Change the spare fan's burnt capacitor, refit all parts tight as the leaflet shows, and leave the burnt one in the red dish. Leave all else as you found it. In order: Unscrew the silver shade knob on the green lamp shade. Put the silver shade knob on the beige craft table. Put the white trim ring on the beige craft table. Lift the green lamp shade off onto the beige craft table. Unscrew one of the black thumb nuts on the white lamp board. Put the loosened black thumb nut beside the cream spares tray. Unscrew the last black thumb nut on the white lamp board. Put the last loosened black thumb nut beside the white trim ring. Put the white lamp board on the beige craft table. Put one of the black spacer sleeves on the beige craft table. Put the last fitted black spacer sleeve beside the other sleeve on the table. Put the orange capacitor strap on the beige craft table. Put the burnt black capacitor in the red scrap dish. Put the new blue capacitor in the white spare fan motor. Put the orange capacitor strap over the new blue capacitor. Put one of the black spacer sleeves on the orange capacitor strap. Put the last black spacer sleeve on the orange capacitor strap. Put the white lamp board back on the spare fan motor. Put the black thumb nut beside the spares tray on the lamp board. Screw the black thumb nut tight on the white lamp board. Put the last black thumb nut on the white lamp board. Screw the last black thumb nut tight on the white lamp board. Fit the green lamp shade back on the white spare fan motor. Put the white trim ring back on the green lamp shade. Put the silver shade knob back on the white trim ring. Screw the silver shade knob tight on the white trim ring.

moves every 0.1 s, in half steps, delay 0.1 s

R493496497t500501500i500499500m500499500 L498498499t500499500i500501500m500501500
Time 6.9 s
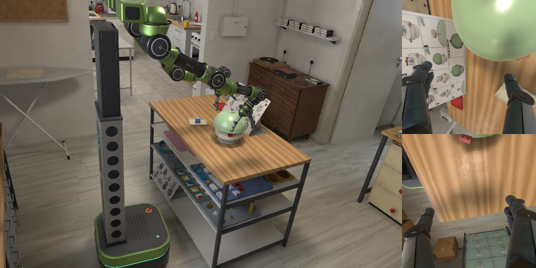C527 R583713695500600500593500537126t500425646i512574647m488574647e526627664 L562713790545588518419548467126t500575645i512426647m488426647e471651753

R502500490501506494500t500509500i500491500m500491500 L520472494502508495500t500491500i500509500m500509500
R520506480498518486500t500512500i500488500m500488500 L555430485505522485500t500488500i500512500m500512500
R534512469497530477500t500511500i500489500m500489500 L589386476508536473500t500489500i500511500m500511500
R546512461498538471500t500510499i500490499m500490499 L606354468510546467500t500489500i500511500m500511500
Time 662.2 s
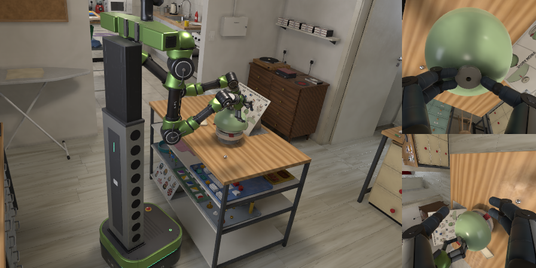C527 R583687688553578533442562447072t500455645i512544647m488544647e475702640 L572709757502600499556499583036t500527629i512474630m488474631e477672732

hold
hold
hold
Lt500497499m500503498
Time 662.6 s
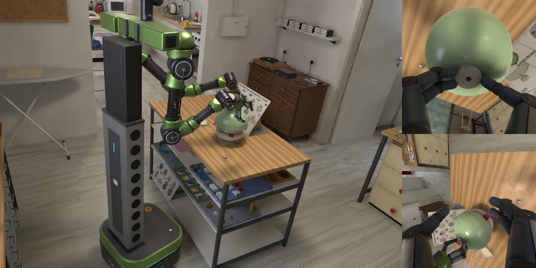C527 R583687688553578533442562447072t500455645i512544647m488544647e475702640 L572709757506600498556498583036t500527629i512474630m488474631e475674732

hold
hold
L497498500
hold
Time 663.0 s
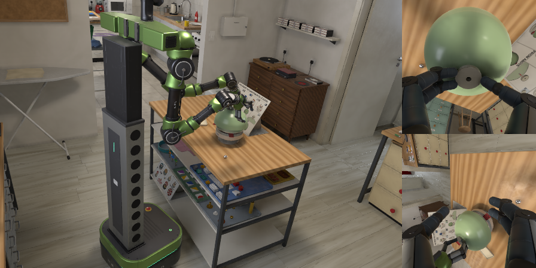C527 R583687688553578533442562447072t500455645i512544647m488544647e475702640 L572709757506600498556498583036t500527629i512474630m488474630e475674732

L497500500
L499502501
L499504501
L499506501
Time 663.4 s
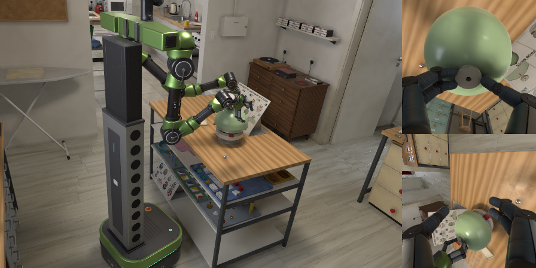C527 R583687688553578533442562447072t500455645i512544647m488544647e475702640 L572709757506600498556498583036t500528629i512474630m488474630e475674732

L499508501
L499510501
hold
L496510501
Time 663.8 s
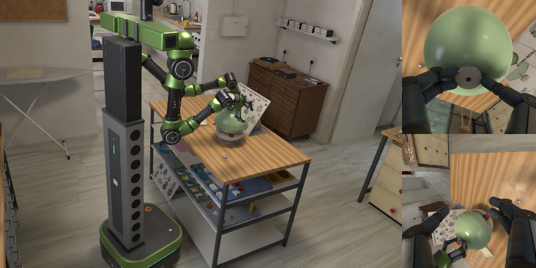C527 R583687688553578533442562447072t500455645i512544647m488544647e475702640 L572709757506600498556498583036t500527629i512473629m488474630e475673733

L496510501
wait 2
L496506501
L496500501
L499496499
L504492496
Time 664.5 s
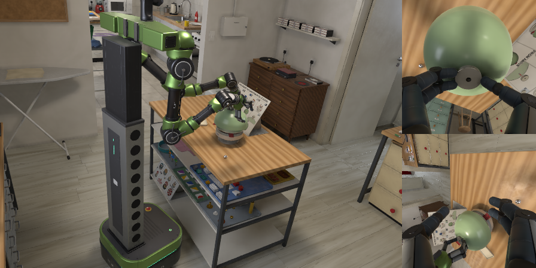C527 R583687688553578533442562447072t500455645i512544647m488544647e475702640 L572709758506600498556498583036t500527629i512473629m488474630e475673733

L511490492
L517488489
L516490487
L514492489
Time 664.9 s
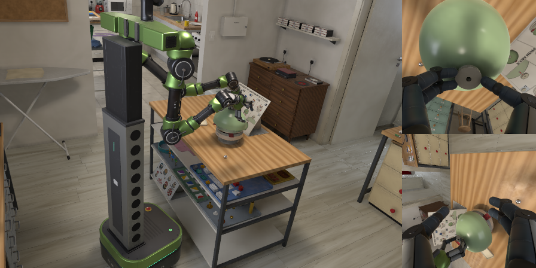C527 R583687688553578533442562447072t500455645i512544647m488544647e475702640 L575708756506600498556498583037t500528629i512474630m488474630e477672732

L511494492
L509496494
L506496497
hold
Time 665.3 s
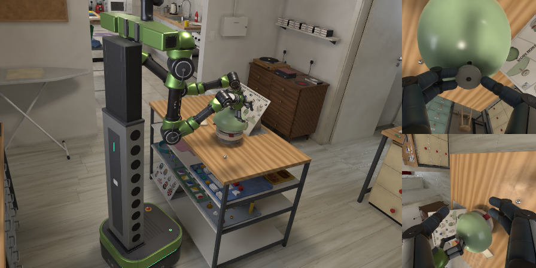C527 R583687688553578533442562447072t500455645i512544647m488544647e475702640 L577707755506600498556498583037t500528629i512474630m488474630e479670732

hold
hold
hold
hold
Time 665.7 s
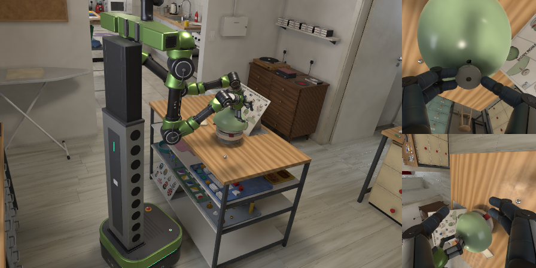C527 R583687688553578533442562447072t500455645i512544647m488544647e475702640 L577707755506600498556498583037t500528629i512474630m488474630e479669732

hold
hold
hold
hold
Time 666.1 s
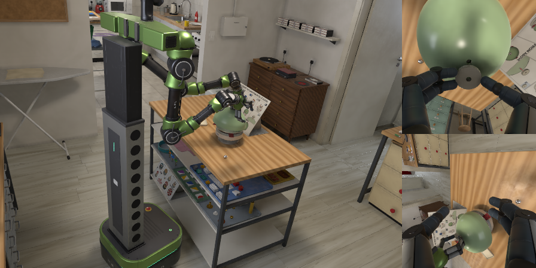C527 R583687688553578533442562447072t500455645i512544647m488544647e475702640 L577707755506600498556498583037t500528629i512474630m488474630e479669732

hold
hold
hold
hold
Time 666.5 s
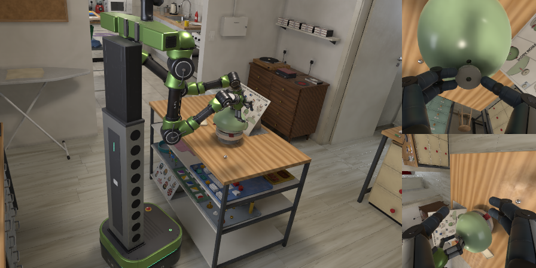C527 R583687688553578533442562447072t500455645i512544647m488544647e475702640 L577707755506600498556498583037t500528629i512474630m488474630e479669732

hold
hold
hold
hold
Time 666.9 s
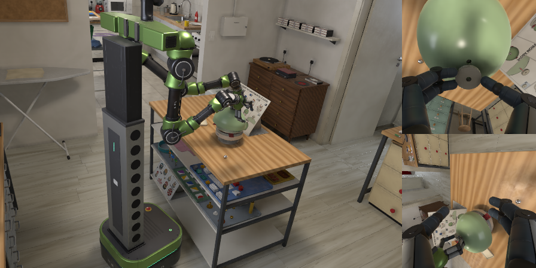C527 R583687688553578533442562447072t500455645i512544647m488544647e475702640 L577707755506600498556498583037t500528629i512474630m488474630e479669732

L486498503503500500500
L475500508506500503500
L469502511506500503500
L470504513506500503500
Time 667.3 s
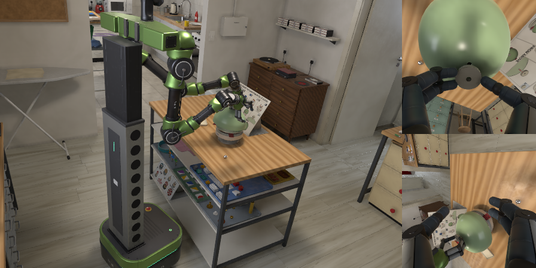C527 R583687688553578533442562447072t500455645i512544647m488544647e475702640 L576707756505600500556497583037t500528629i512474630m488474630e479670731

L477506511506500503500
L484504507
L490506504
L494504500
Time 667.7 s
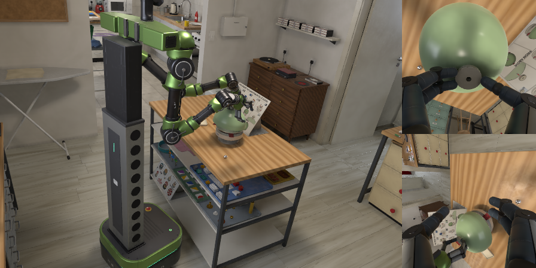C527 R583687688553578533442562447072t500455645i512544647m488544647e475702640 L572708757504600503556496583037t500528629i512474630m488474630e476673731

hold
hold
hold
L496502501
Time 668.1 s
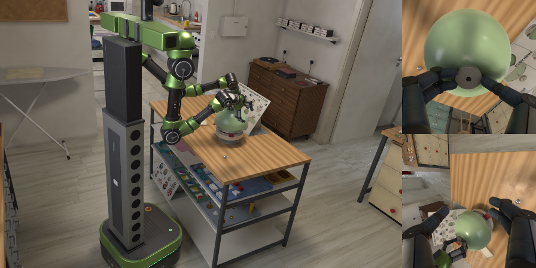C527 R583687688553578533442562447072t500455645i512544647m488544647e475702640 L572709757504600503556496583036t500528629i512474630m488474630e476673731

L496504501
L496508501
L496508501
L496512501
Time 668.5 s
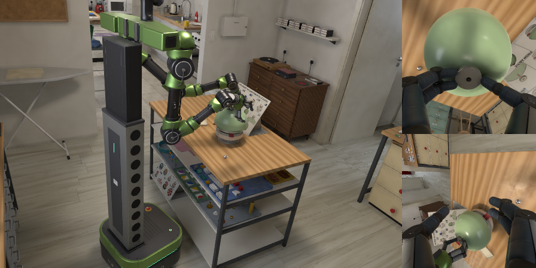C527 R583687688553578533442562447072t500455645i512544647m488544647e475702640 L572709757504600503556495583036t500528629i512474630m488474629e476673731

L496514501
hold
hold
Lm500502500
hold
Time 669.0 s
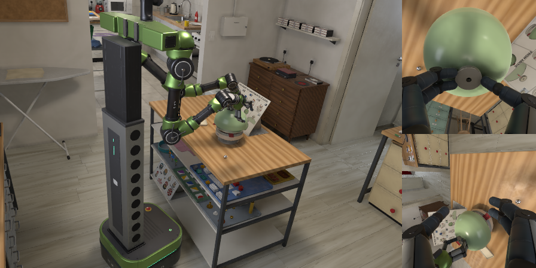C527 R583687688553578533442562447072t500455645i512544647m488544647e475702640 L572709757504600503556495583037t500528629i512474629m488474629e476673731

hold
L496508501
L497504500
L500498497
L504494496
L510492493
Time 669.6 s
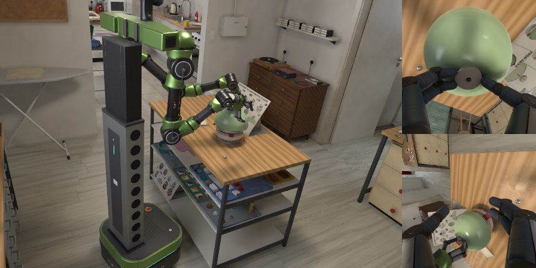C527 R583687688553578533442562447072t500455645i512544647m488544647e475702640 L573709757504600503556496583037t500528629i512473629m488474630e476673731

L516492490
L517490489
L516490490
L513492493
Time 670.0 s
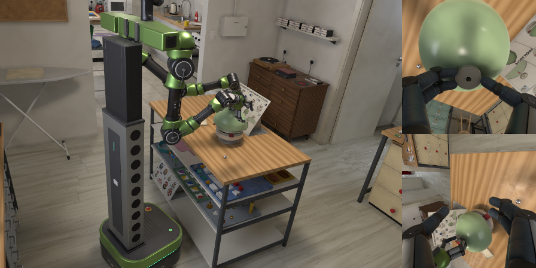C527 R583687688553578533442562447072t500455645i512544647m488544647e475702640 L575708756504600503556496583037t500528629i512473630m488474630e478671731

L509496494
L506496497
hold
L499496499
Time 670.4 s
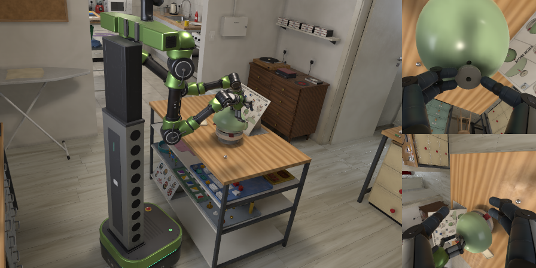C527 R583687688553578533442562447072t500455645i512544647m488544647e475702640 L577708755504600503556496583037t500528629i512473630m488474630e480669731

hold
hold
hold
hold
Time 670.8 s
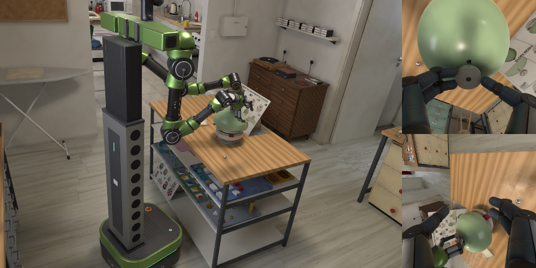C527 R583687688553578533442562447072t500455645i512544647m488544647e475702640 L577707755504600503556496583037t500528629i512473630m488474630e480668730

hold
hold
hold
hold
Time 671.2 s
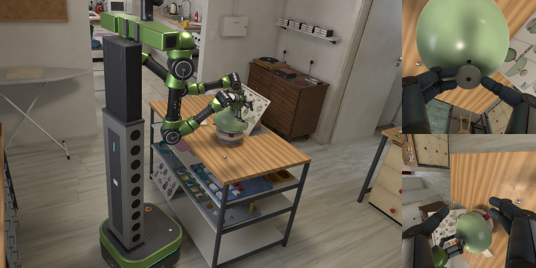C527 R583687688553578533442562447072t500455645i512544647m488544647e475702640 L577707755504600503556496583037t500528629i512473630m488474630e480668730

hold
hold
hold
hold
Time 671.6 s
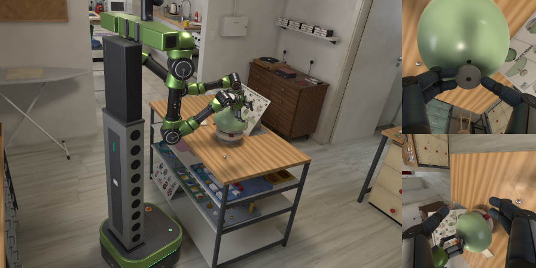C527 R583687688553578533442562447072t500455645i512544647m488544647e475702640 L577707755504600503556496583037t500528629i512473630m488474630e480668730

hold
hold
L486500506
L476500510
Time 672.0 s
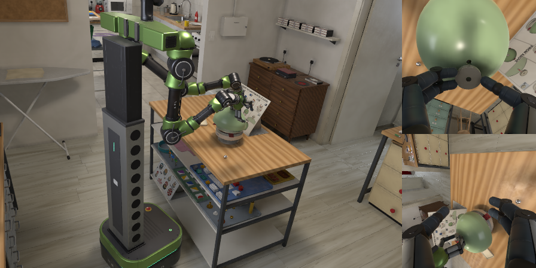C527 R583687688553578533442562447072t500455645i512544647m488544647e475702640 L577707755504600503556496583037t500528629i512473630m488474630e480668730

L469502514
L470502513
L476504510
L484504507
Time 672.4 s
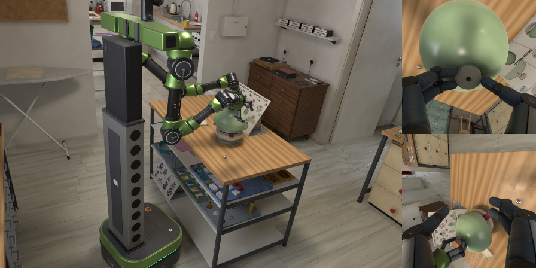C527 R583687688553578533442562447072t500455645i512544647m488544647e475702640 L573708757504600503556496583037t500528629i512473630m488474630e477672731

hold
hold
L496502501
hold
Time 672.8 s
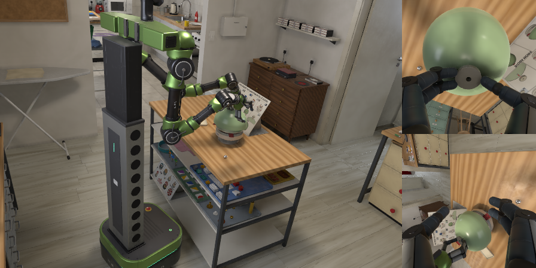C527 R583687688553578533442562447072t500455645i512544647m488544647e475702640 L572709757504600503556496583037t500528629i512473630m488474630e476673731

hold
hold
hold
hold
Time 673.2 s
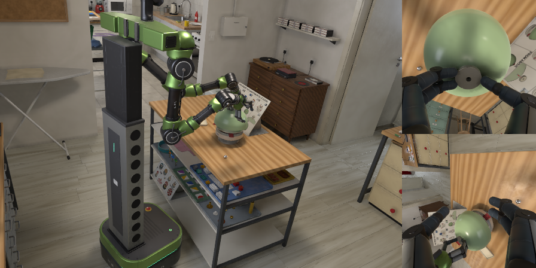C527 R583687688553578533442562447072t500455645i512544647m488544647e475702640 L572709758504600503556496583037t500528629i512473630m488474630e476673731

L497502500
L497504500
L497506500
L497510500
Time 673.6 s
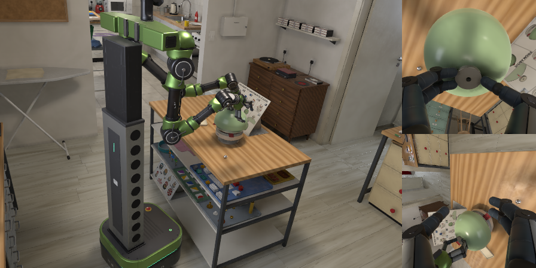C527 R583687688553578533442562447072t500455645i512544647m488544647e475702640 L572709757504600503556496583037t500528629i512473630m488474630e476673731

L497512500
L497514500
hold
hold
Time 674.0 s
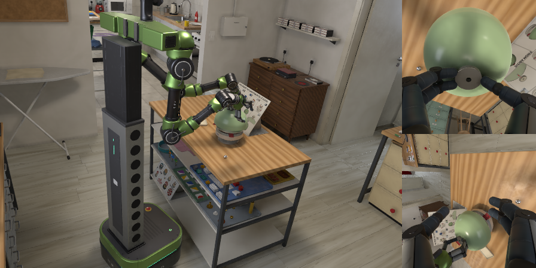C527 R583687688553578533442562447072t500455645i512544647m488544647e475702640 L572709757504600503556495583036t500528629i512473629m488474630e476673731

hold
L497508500
L497504500
L500500497
L504496496
L511494492
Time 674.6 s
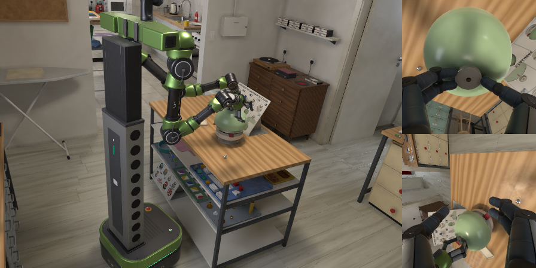C527 R583687688553578533442562447072t500455645i512544647m488544647e475702640 L573709757504600503556496583037t500528629i512473629m488474630e476673731

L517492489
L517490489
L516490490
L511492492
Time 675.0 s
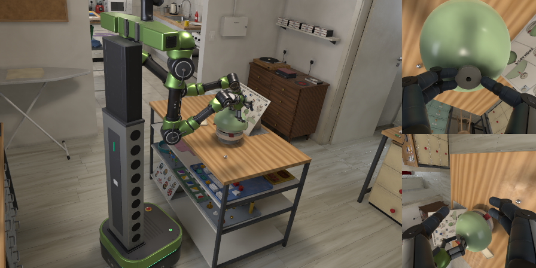C527 R584687688553578533442562447072t500455645i512544647m488544647e475702640 L575708756504600503556496583037t500528629i512473630m488474630e478671731

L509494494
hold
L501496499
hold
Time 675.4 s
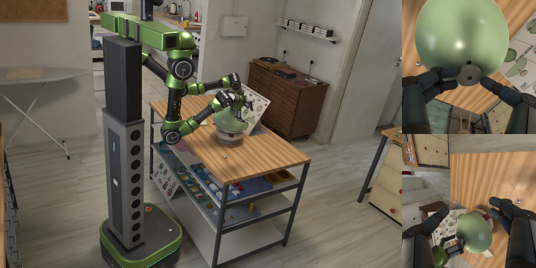C527 R583687688553578533442562447072t500455645i512544647m488544647e475702640 L577708755504600503556496583033t500526628i512475630m488475630e480668730

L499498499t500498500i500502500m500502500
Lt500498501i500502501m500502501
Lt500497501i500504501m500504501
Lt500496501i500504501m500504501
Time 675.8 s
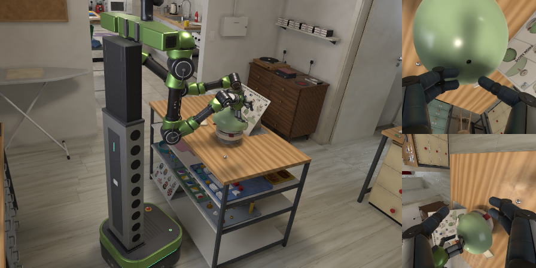C527 R583687688553578533442562447072t500455645i512544647m488544647e475702640 L577708755504600503556496583029t500523629i512477630m488477630e480668730

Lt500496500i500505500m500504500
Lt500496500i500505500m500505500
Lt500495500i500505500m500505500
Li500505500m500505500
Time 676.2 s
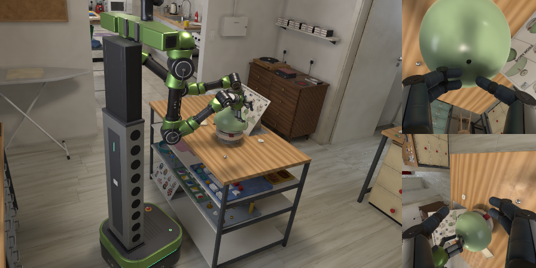C527 R583687688553578533442562447072t500455645i512544647m488544647e475702640 L578708755504600503556496583019t500519629i512482631m488482630e480668730

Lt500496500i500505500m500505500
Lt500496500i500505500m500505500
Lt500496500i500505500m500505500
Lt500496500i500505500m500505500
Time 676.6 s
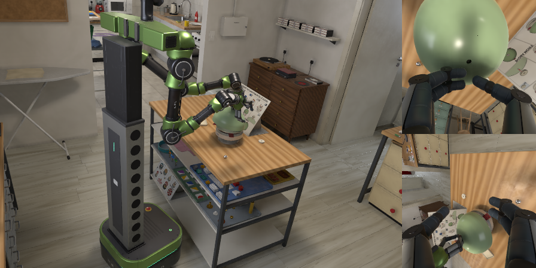C527 R583687688553578533442562447072t500455645i512544647m488544647e475702640 L578708755504600503556496583008t500514629i512488631m488488630e480668730

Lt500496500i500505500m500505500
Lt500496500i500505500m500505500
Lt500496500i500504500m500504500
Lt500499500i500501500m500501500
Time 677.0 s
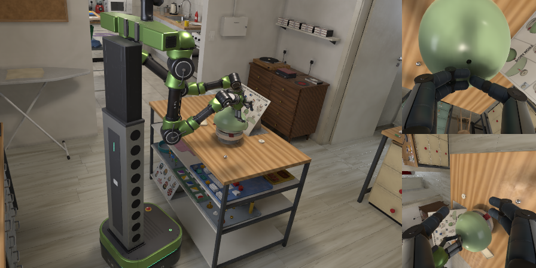C527 R583687688553578533442562447072t500455645i512544647m488544647e475702640 L577708755504600503556496583000t500509629i512494631m488494630e480668730

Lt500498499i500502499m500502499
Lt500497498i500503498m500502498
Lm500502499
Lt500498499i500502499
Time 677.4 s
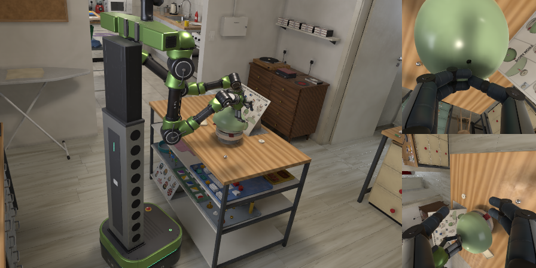C527 R583687688553578533442562447072t500455645i512544647m488544647e475702640 L577708755504600503556496583000t500506628i512496630m488496630e480668730

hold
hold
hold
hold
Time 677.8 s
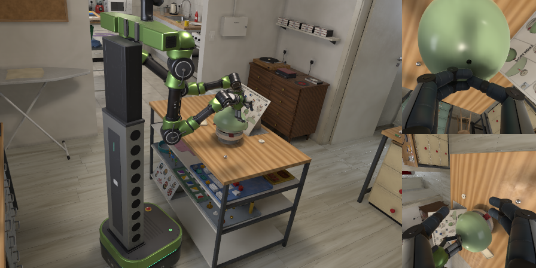C527 R583687688553578533442562447072t500455645i512544647m488544647e475702640 L577708755504600503556496583000t500506628i512496630m488496630e480668730

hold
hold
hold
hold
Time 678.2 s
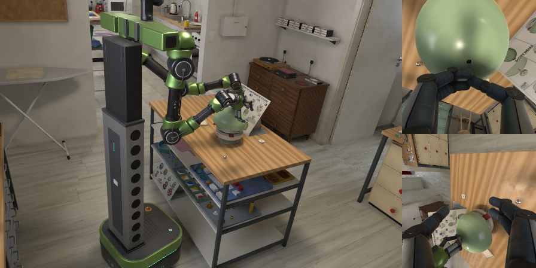C527 R583687688553578533442562447072t500455645i512544647m488544647e475702640 L577708755504600503556496583000t500506628i512496630m488496630e480668730

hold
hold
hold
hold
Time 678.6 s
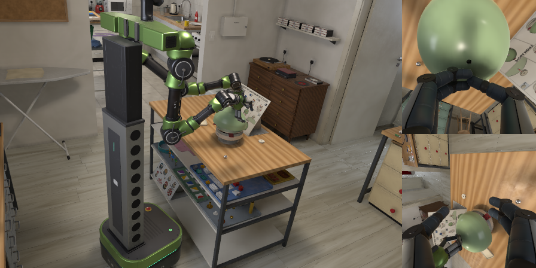C527 R583687688553578533442562447072t500455645i512544647m488544647e475702640 L577708755504600503556496583000t500506628i512496630m488496630e480668730

R515524518499494507500 L497490500t500499500i500501500
R534548537496488516500 L496480501t500508501i500492501m500492501
R551570560493484524500 L496460501499500499500t500519502i500481501m500484501
R561580572491480528500 L489446506496500496500t500523501i500477501m500473501
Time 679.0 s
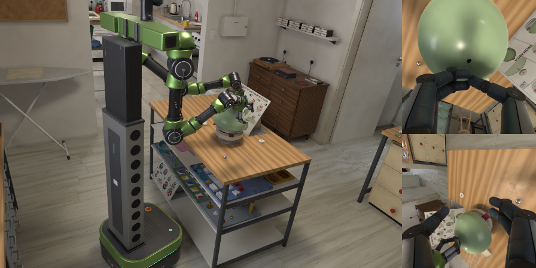C527 R586692691548581534441558444072t500455645i512544647m488544647e478703641 L577706755504600503556495583000t500510629i512493630m488493630e480668730

R562584582490478532500 L453450524490500487500t500520500i500479500
R560582587490474535500 L409464545483500480500i500486500
R556574591490472535500 L372480562477500472500
R549566595489472537500 L354492572473500467500t500502500i500497500
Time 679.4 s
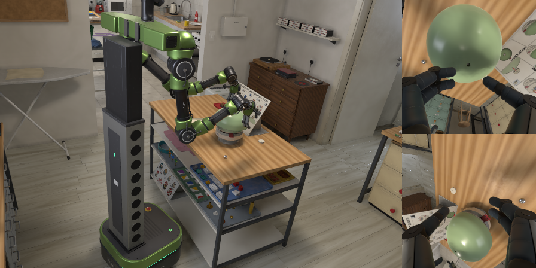C527 R597706704528590534439544434072t500455645i512544647m488544647e494702646 L570699759511599497556496583045t500532629i512470631m488469631e476673733

R543558595490470538500 L351514572472500466500
R538548595489470540500 L360534566472500469500
R529536592490470538500 L388548549477502474500
R522522588490470538500 L419550535485500482500
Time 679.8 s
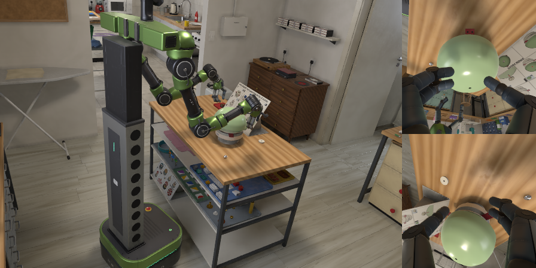C527 R603715719503595531444527422072t500455645i512544647m488544647e514697655 L549701770528594483555498583048t500533629i512468631m488468631e454689739

R512510583490470538500 L445550521489500489500
R505498576491470537500 L459546515492500491500
R498488569491472534500 L469538511
R491480562493474530500 L476528510496500496500
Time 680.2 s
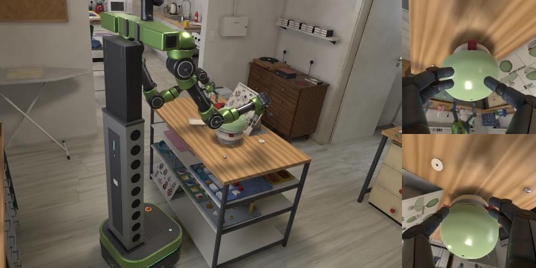C527 R605718732478595524453512412072t500455645i512544647m488544647e531686665 L540709773535591477556500583048t500533629i512468631m488468631e441696738

R486472554493478527500 L483520506
R483470545493480524500 L487512504
R486476531497486517500
R490486516499492510500
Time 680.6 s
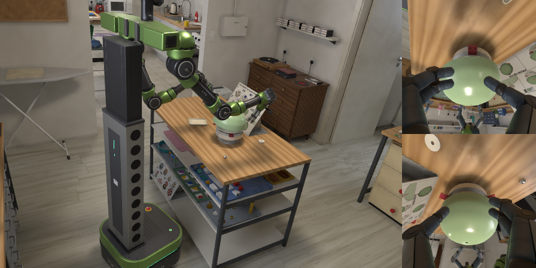C527 R603714740462591516464501407072t500455645i512544647m488544647e541676673 L538713775536590475556500583048t500533629i512468631m488468631e437697738

hold
hold
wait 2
Lt500502502i500498502m500498502
Lt500511510i500489509m500489509
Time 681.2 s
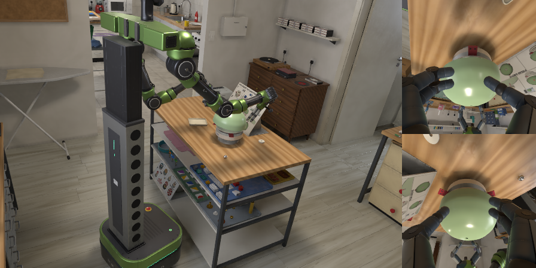C527 R603713741459590515466500406072t500455645i512544647m488544647e544672675 L538713775536590475556500583048t500533629i512468631m488468631e436697738

Lt500526516i500474515m500474515
Lt500535514i500469514m500469514
Lt500529506i500474507m500474507
Lt500516501m500487502
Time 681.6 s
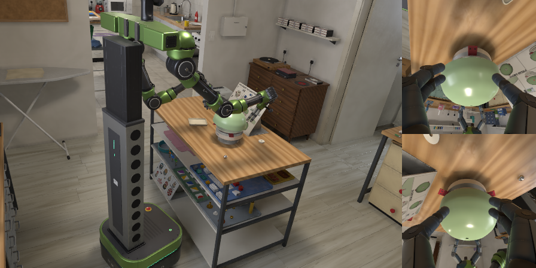C527 R603713741459590515466500406072t500455645i512544647m488544647e544672675 L538713775536590475556500583097t500558645i512444646m488443646e436697738

Lt500507499i500491499m500491499
Lm500495499
hold
R496524499 L501526496t500492500i500509500m500509500
